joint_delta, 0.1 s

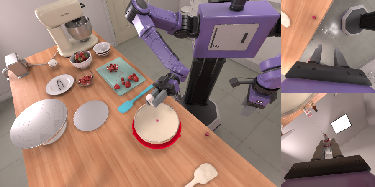R joints 147 51 17 131 -26 105 -64, 563 -367 1134, 87 -50 6, 44 81 39, 25. L joints 131 4 52 78 -15 -88 148, 517 -4 1066, 0 0 -100, -94 34 0, 40. Torso joints 755. Camera 883 -318 1593, -61 -17 -78, -15 98 -10

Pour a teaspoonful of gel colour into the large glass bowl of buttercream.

R498472490498492517479493
